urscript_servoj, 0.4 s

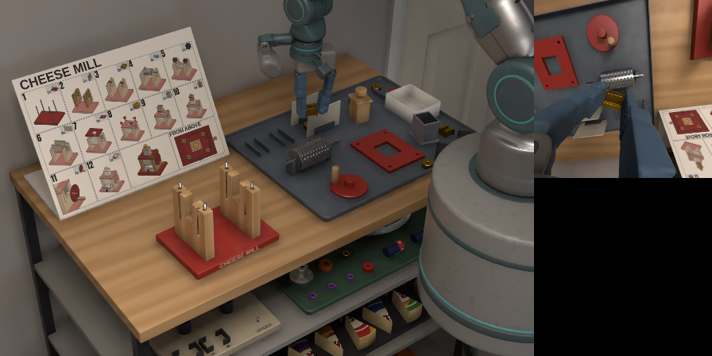R joints -10 42 109 -1 30 34, 544 87 155, 0 -1 -100, 40 92 -1, 26. Torso joints 369. Base. Camera -759 1073 1165, 67 -45 -59, -56 -83 1
servoj([-0.1704, 0.7274, 1.8986, -0.0097, 0.5158, 0.5875])
rq_move(180)
set_torso([0.369])
set_base([0.000, 0.000, 0.0000])

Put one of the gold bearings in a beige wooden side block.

servoj([-0.3080, 0.6852, 1.9210, -0.0003, 0.5371, 0.5727])
rq_move(254)
